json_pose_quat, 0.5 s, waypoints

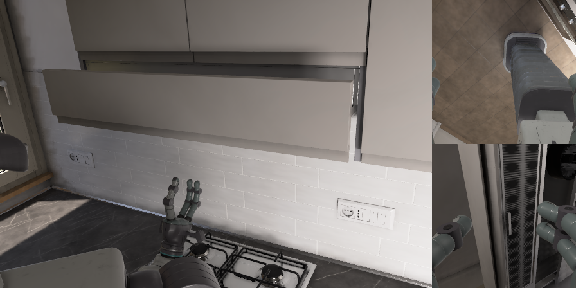R 434 -331 1416, 35 -35 87, 61 -61 -50, 65, tips 0 -42 146, 12 41 147, -12 41 147. L 406 259 1519, 0 0 -100, 0 -100 0, 126, tips 0 75 145, 12 -74 147, -12 -74 147. Camera -446 -208 1864, 91 -22 -36, -26 -96 -7
{"right": {"position": [0.434, -0.331, 1.416], "rotation": [0.370, -0.099, 0.239, -0.892], "gripper": 0.065, "thumb": [0.000, -0.042, 0.146], "index": [0.012, 0.041, 0.147], "middle": [-0.012, 0.041, 0.147]}, "left": {"position": [0.406, 0.259, 1.519], "rotation": [0.001, 1.000, 0.000, -0.001], "gripper": 0.126, "thumb": [0.000, 0.075, 0.145], "index": [0.012, -0.074, 0.147], "middle": [-0.012, -0.074, 0.147]}}

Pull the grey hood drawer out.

{"done": true}
